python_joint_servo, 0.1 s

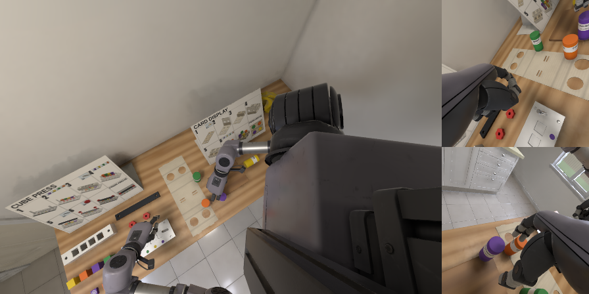R joints -34 14 108 -129 66 95, 185 -135 1023, 0 0 -100, 25 97 0, 72, tips 15 3 124, 24 90 125, 5 90 125, -11 40 66, -27 37 60. L joints 11 0 79 -151 86 97, 443 90 1052, -2 14 -99, -14 98 14, 0, tips 33 -78 95, 26 -110 121, 5 -40 64, -11 -38 59, -27 -36 55. Torso joints 768. Base. Camera 168 -53 1853, 5 -34 -94, -99 -14 0
right.servo_j([-0.595, 0.242, 1.888, -2.259, 1.147, 1.657])
right.gripper.move(0.072)
right.move_thumb(0.015, 0.003, 0.124)
right.move_index(0.024, 0.090, 0.125)
right.move_middle(0.005, 0.090, 0.125)
right.move_ring(-0.011, 0.040, 0.066)
right.move_little(-0.027, 0.037, 0.060)
left.servo_j([0.199, -0.001, 1.378, -2.643, 1.507, 1.695])
left.gripper.move(0.000)
left.move_thumb(0.033, -0.078, 0.095)
left.move_index(0.026, -0.110, 0.121)
left.move_middle(0.005, -0.040, 0.064)
left.move_ring(-0.011, -0.038, 0.059)
left.move_little(-0.027, -0.036, 0.055)
torso.move(0.768)
base.move(0.000, 0.000, 0.000)

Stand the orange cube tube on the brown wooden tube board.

right.servo_j([-0.597, 0.241, 1.889, -2.262, 1.147, 1.657])
right.move_index(0.025, 0.091, 0.125)
right.move_middle(0.005, 0.091, 0.125)
right.move_ring(-0.011, 0.039, 0.066)
left.servo_j([0.196, 0.001, 1.380, -2.639, 1.506, 1.695])
left.move_thumb(0.033, -0.079, 0.095)
left.move_index(0.026, -0.110, 0.122)
left.move_ring(-0.012, -0.038, 0.059)
base.move(0.025, 0.008, -0.086)
